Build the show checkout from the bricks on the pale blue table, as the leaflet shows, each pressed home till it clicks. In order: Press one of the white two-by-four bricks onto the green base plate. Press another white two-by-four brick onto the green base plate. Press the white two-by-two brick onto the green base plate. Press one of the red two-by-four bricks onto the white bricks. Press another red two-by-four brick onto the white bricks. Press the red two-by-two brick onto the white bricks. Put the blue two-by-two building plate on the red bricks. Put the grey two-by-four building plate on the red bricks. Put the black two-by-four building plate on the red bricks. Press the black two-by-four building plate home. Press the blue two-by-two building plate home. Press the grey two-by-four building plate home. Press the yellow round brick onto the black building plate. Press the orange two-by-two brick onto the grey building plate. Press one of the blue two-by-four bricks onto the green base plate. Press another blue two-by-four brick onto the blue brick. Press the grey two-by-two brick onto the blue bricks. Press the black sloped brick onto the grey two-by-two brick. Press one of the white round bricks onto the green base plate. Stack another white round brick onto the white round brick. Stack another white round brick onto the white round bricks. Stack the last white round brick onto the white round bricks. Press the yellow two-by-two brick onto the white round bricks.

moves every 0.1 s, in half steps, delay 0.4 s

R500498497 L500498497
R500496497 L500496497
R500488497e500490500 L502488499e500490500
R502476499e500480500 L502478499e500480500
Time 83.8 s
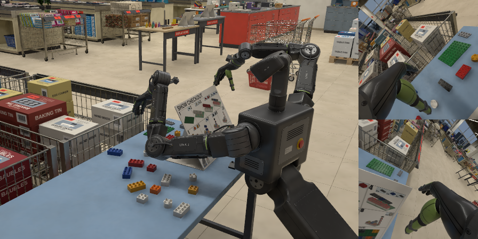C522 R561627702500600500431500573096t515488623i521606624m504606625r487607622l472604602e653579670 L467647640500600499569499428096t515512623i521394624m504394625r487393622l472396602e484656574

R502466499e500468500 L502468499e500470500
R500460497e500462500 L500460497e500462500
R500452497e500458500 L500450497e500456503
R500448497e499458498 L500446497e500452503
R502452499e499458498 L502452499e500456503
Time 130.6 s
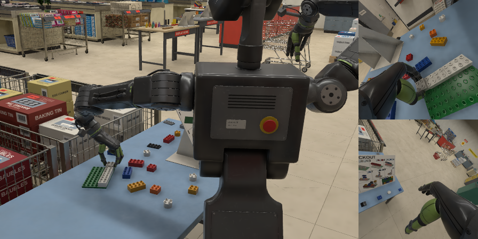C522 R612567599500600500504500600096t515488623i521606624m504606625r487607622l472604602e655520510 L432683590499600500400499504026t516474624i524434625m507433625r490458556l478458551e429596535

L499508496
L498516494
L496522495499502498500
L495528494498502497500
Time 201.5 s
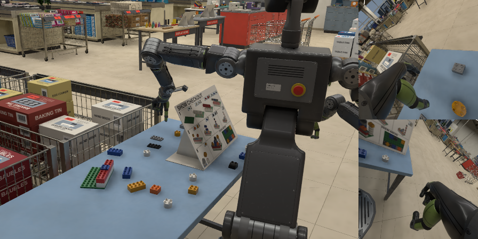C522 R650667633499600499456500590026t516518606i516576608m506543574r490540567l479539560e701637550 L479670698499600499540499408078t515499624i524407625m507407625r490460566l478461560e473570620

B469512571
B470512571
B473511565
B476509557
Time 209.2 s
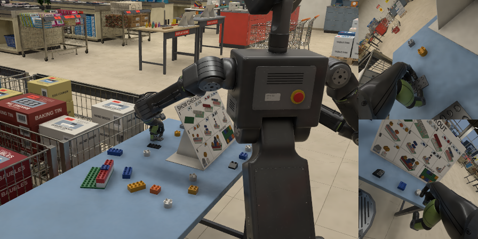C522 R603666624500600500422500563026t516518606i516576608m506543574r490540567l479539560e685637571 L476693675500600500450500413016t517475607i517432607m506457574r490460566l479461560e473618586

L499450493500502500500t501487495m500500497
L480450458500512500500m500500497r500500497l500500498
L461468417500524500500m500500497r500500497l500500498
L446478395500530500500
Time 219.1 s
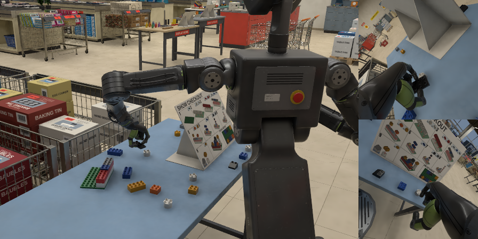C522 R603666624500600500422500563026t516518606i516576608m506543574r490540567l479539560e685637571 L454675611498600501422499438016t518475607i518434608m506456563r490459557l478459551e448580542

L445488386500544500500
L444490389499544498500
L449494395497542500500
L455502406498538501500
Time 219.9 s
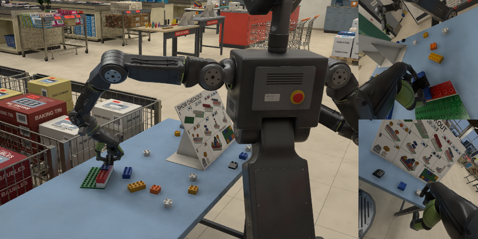C522 R603666624500600500422500563026t516518606i516576608m506543574r490540567l479539560e685637571 L433672567499600502400499493016t518475607i518434608m506455562r490457556l478458550e448569541

hold
hold
hold
hold
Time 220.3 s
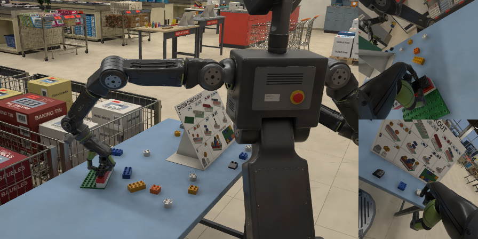C522 R603666624500600500422500563026t516518606i516576608m506543574r490540567l479539560e685637571 L429677559499600501400499507016t518475607i518434608m506455562r490457556l478458550e448574541

hold
L501496502
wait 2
L503498500
hold
L504500502492500499500
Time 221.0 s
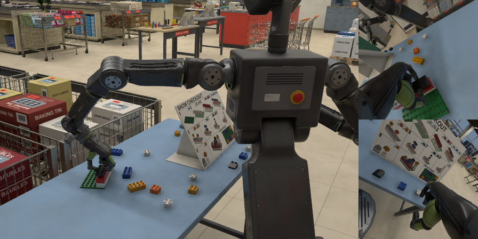C522 R603666624500600500422500563026t516518606i516576608m506543574r490540567l479539560e685637571 L429676559499600501400499507016t518475607i518434608m506455562r490457556l478458550e448574541

L505502504478500497500
L505506504474498500500
L503510500486498501500
L503510500
L503508500
hold
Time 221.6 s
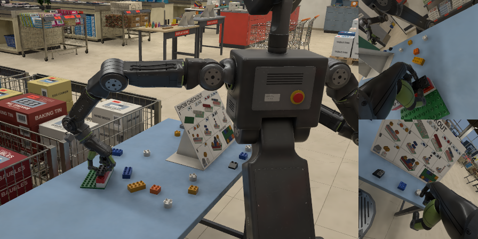C522 R603666624500600500422500563026t516518606i516576608m506543574r490540567l479539560e685637571 L430677559500600491400501507016t518475607i518434608m506455562r490457556l478458550e448579541

L501500502
hold
hold
hold
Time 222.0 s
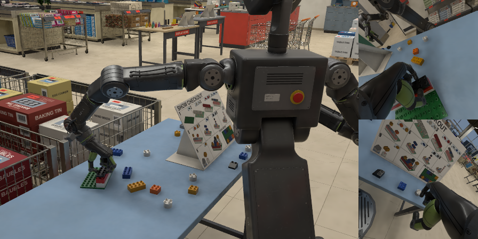C522 R603666624500600500422500563026t516518606i516576608m506543574r490540567l479539560e685637571 L430680559500599487400501506016t518475607i518434608m506455562r490457556l478458550e448582541

L502498499
L502500499498500501500
L502504499
L503504500
L502504499
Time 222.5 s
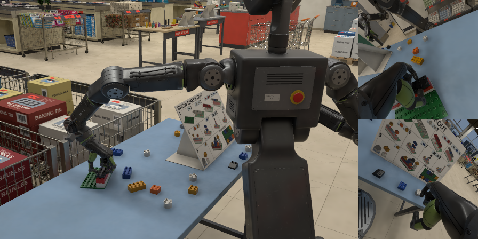C522 R603666624500600500422500563026t516518606i516576608m506543574r490540567l479539560e685637571 L430680560500599487400501506016t518475607i518434608m506455562r490457556l478458550e448582541

L502508499
L502506499
L502502499
hold
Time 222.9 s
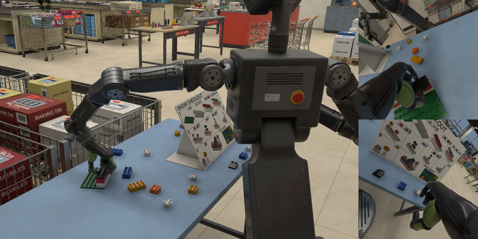C522 R603666624500600500422500563026t516518606i516576608m506543574r490540567l479539560e685637571 L430680559499599487400500506016t518475607i518434608m506455562r490457556l478458550e449583541

hold
hold
L502498499t500494498i500508497
L502496499t500500499i500501500
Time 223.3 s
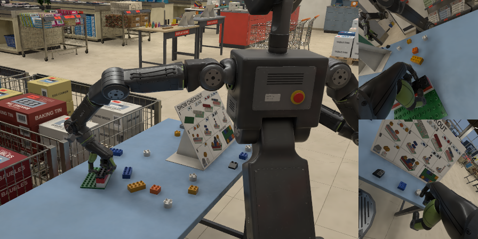C522 R603666624500600500422500563026t516518606i516576608m506543574r490540567l479539560e685637571 L430680559500599487400500506016t518475607i518433608m506455562r490457556l478458550e449583541

L502494499t500502500i500498500
L503488500t500505501i500496500
L503472500503500500500t499508501i499491500m500501503r500501502l500501501
L503460500507500499500t499505500m500501506r500504504l500501503
L500456500516500501500t499502499r500501505l501502506
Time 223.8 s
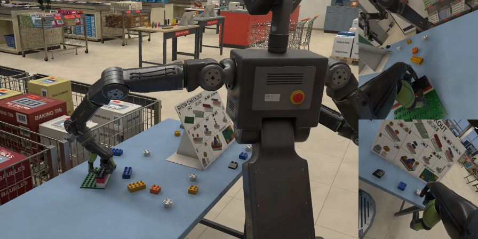C522 R603666624500600500422500563026t516518606i516576608m506543574r490540567l479539560e685637571 L430680559500599487400500506017t518476607i518433608m506455562r490457556l478458550e449583541

L501460502523500500500i499499499m500500506r500501503
L500474500517500499500m500500506r500499504l500500502
Ll500500502
Lm500500503r500499503
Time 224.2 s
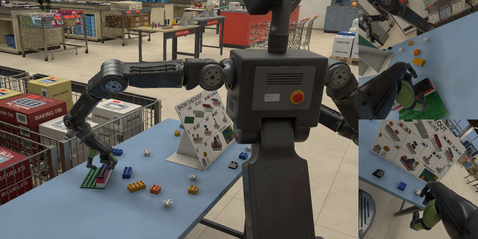C522 R603666624500600500422500563026t516518606i516576608m506543574r490540567l479539560e685637571 L430673560499600493400500506028t517483607i517424608m506456567r490459559l478460554e448574541

Lr500500502
Li500499501l500500502
Lt513492503i500492504m500501506r500500502
Lt538474501i501470508m499490532r499501520l501502506
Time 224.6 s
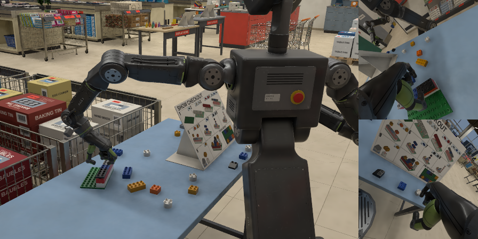C522 R603666624500600500422500563026t516518606i516576608m506543574r490540567l479539560e685637571 L429670560500600500400500506027t517482607i516424607m506456573r490458563l478461557e448569541

Lt549454490i503446497m497446551r496479547l497493531
Lt537441474i509447486m498402528r491428548l487459544
Lt507440466i508468485m500404492r493400512l477425524
Lt489458474i507486489r496422485l484429497
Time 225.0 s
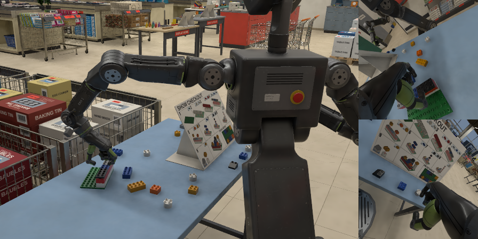C522 R603666624500600500422500563026t516518606i516576608m506543574r490540567l479539560e685637571 L429671560500600500400500506024t544467611i516403615m505453597r490461578l479462563e448569541

Lt491480485i503497498m501489492r501473487l494466489
Lt493496500i498510510m500508507r501497498l500490493
Lt495513510i491539526m499546521r501521512l501505504
Lt487528515i491570527m500588501r504569510l507536512
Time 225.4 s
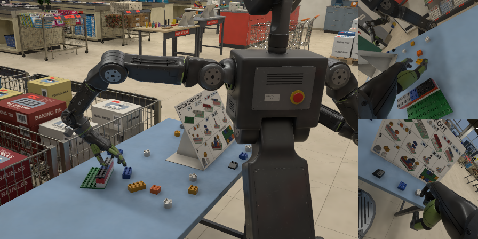C522 R603666624500600500422500563026t516518606i516576608m506543574r490540567l479539560e685637571 L429671560500600500400500506034t566404577i525359600m504351607r482365607l459393598e448569541

Lt477540509i495575514m502590463r507592475l516570493
Lt468542496i500554500m502554453r506569450l516565465
Lt477529494i501527496r503526455l505537460
Lt487516495m500503491l504508476
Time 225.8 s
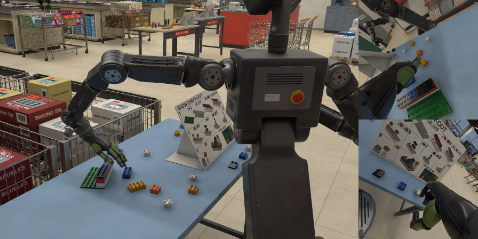C522 R603666624500600500422500563026t516518606i516576608m506543574r490540567l479539560e685637571 L429671560500600500400500506000t555411585i517397624m504402626r484391618l461397600e448569541

Lm500501494r500500494l504500493
Lt498502499i500501500m500500495l502499496
L501504502t498502499i500502500l501499497
L501510502501500502500
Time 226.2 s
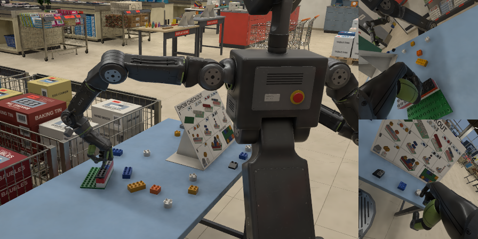C522 R603666624500600500422500563026t516518606i516576608m506543574r490540567l479539560e685637571 L429671560500600500400500506000t524453582i517450625m506457579r490460568l476462564e448569541

L501514502t498501499l500500499
L500512500
L503512500i500501500
L503512500i500500501
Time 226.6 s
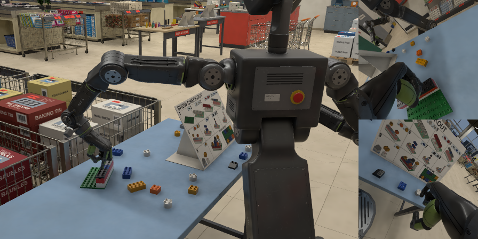C522 R603666624500600500422500563026t516518606i516576608m506543574r490540567l479539560e685637571 L429672560499600501400499506000t522455581i517452624m506457574r490460566l478461560e448570541

L504516499
L503522498
L502528496
L502532496
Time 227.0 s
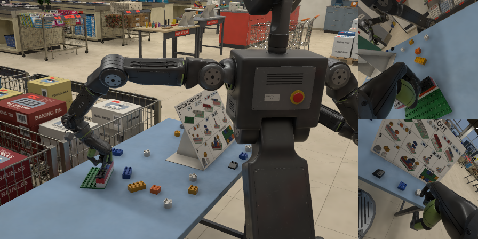C522 R603666624500600500422500563026t516518606i516576608m506543574r490540567l479539560e685637571 L429675561499600501400499506000t521456580i517453624m506457574r490460566l478461560e448573541

L501530494i499497501
Li499493502
L495518496
L495506496i498491503
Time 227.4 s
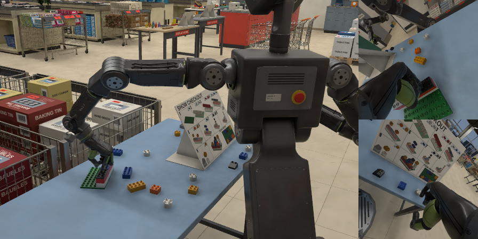C522 R604666624499600500422500563026t516518606i516576608m506543574r490540567l479539560e685637571 L430676561499600501400499506000t521456580i518458623m506457574r490460566l478461560e448575541

L496494498i498491503
L499484498i499494502
L502484499i499494502
Li500501500
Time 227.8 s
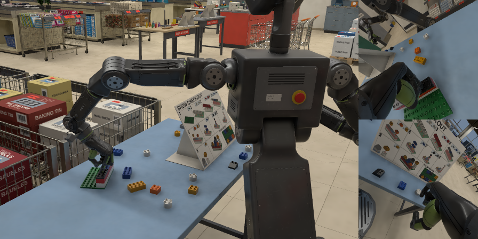C522 R604666624500600500422500563026t516518606i516576608m506543574r490540567l479539560e685637571 L430676561499600500400499506000t521457580i518455623m506457574r490460566l478461560e448574541

Li500503499
hold
L502496503
L504492525i500501500
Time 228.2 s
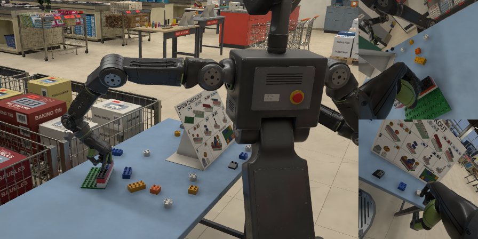C522 R603666624500600500422500563026t516518606i516576608m506543574r490540567l479539560e685637571 L429674560499600501400499506000t521456580i517449625m506457574r490460566l478461560e448572541

L507486545
L506490554
L506496551
L506504534
